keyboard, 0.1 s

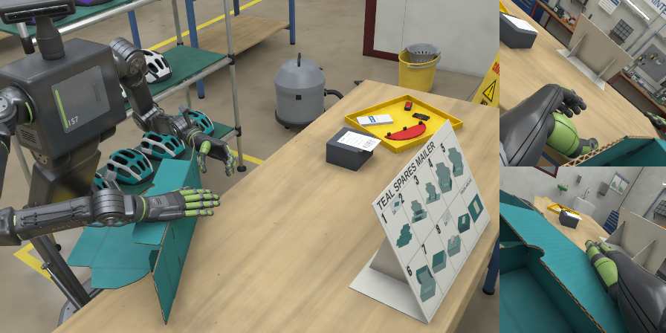R -229 809 997, 19 92 35, 89 -31 34, 27, tips 49 106 74, 27 143 97, 4 153 102, -18 147 95, -40 123 85. L -152 813 1228, 3 26 -96, -100 0 -3, 52, tips 15 -13 125, 21 -81 126, 4 -79 126, -12 -80 122, -27 -82 109. Base. Camera 1768, -4 55 83, 100 7 0

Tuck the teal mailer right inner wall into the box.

L> d8 r12 w1 i3 e1 x11 thumb 1 -9 -2 index 0 6 -1 middle 0 3 -1
